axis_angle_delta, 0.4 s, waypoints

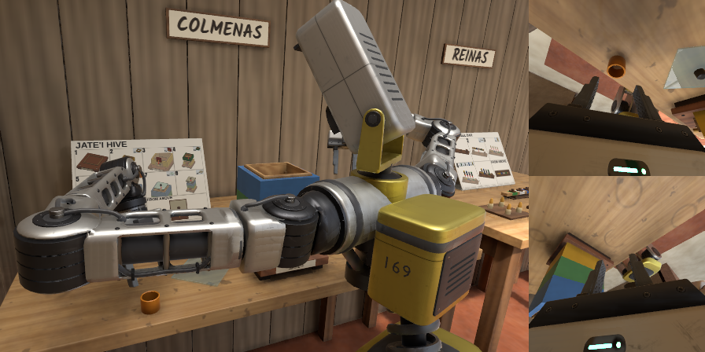R 324 -267 1057, -27 26 -93, -71 -70 1, 43. L 314 345 920, -36 -10 -93, 27 -96 0, 62. Base. Camera -301 548 1292, 75 -61 -25, -62 -79 4

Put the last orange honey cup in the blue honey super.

right position: 0.0 0.0 0.0
left position: -0.2 0.5 -5.1; rotation: 0.57 0.04 -0.82 0.7
base: 0.0 0.0 0.0
